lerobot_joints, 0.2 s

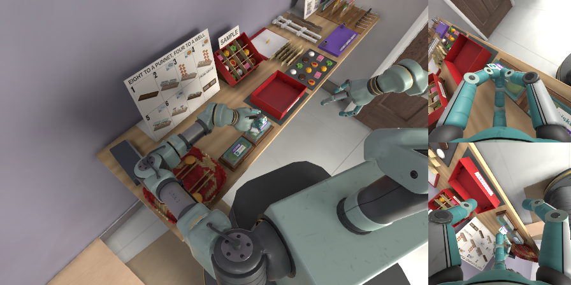R joints 105 94 -94 132 -118 86 53, 389 -401 203, 45 15 -88, -72 65 -25, 89, tips 0 -53 147, 45 26 147, -46 26 146. L joints 64 20 -75 96 -104 53 -139, 471 -138 105, -3 -83 -56, -99 9 -8, 0, tips 0 8 145, 5 -3 144, -6 -3 145. Torso joints 298. Base. Camera 31 299 873, 47 -25 -85, -41 -91 5
{"right_j1.pos": 105.4, "right_j2.pos": 93.7, "right_j3.pos": -94.2, "right_j4.pos": 131.9, "right_j5.pos": -118.1, "right_j6.pos": 85.9, "right_j7.pos": 53.5, "right_grip.pos": 63, "right_thumb_x.pos": 0.0, "right_thumb_y.pos": -52.6, "right_thumb_z.pos": 147.1, "right_index_x.pos": 45.2, "right_index_y.pos": 26.4, "right_index_z.pos": 146.8, "right_middle_x.pos": -45.7, "right_middle_y.pos": 26.4, "right_middle_z.pos": 146.4, "left_j1.pos": 63.7, "left_j2.pos": 19.8, "left_j3.pos": -75.2, "left_j4.pos": 96.1, "left_j5.pos": -104.4, "left_j6.pos": 53.4, "left_j7.pos": -138.8, "left_grip.pos": 0, "left_thumb_x.pos": 0.0, "left_thumb_y.pos": 8.4, "left_thumb_z.pos": 144.8, "left_index_x.pos": 5.5, "left_index_y.pos": -3.1, "left_index_z.pos": 144.4, "left_middle_x.pos": -5.8, "left_middle_y.pos": -3.1, "left_middle_z.pos": 145.1, "t1.pos": 298.5, "forward.pos": 0.0, "left.pos": 0.0, "turn_left.pos": 0.0}

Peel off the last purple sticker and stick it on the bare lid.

{"right_j1.pos": 105.4, "right_j2.pos": 93.7, "right_j3.pos": -94.2, "right_j4.pos": 131.9, "right_j5.pos": -118.1, "right_j6.pos": 85.9, "right_j7.pos": 53.5, "right_grip.pos": 63, "right_thumb_x.pos": 0.0, "right_thumb_y.pos": -52.8, "right_thumb_z.pos": 147.1, "right_index_x.pos": 45.5, "right_index_y.pos": 26.7, "right_index_z.pos": 146.9, "right_middle_x.pos": -46.4, "right_middle_y.pos": 26.7, "right_middle_z.pos": 147.0, "left_j1.pos": 62.3, "left_j2.pos": 19.7, "left_j3.pos": -75.5, "left_j4.pos": 95.0, "left_j5.pos": -104.7, "left_j6.pos": 52.2, "left_j7.pos": -139.2, "left_grip.pos": 0, "left_thumb_x.pos": 1.0, "left_thumb_y.pos": 3.2, "left_thumb_z.pos": 141.9, "left_index_x.pos": -1.2, "left_index_y.pos": 1.7, "left_index_z.pos": 140.0, "left_middle_x.pos": 0.2, "left_middle_y.pos": 1.6, "left_middle_z.pos": 141.2, "t1.pos": 298.5, "forward.pos": 0.0, "left.pos": 0.1, "turn_left.pos": 0.0}
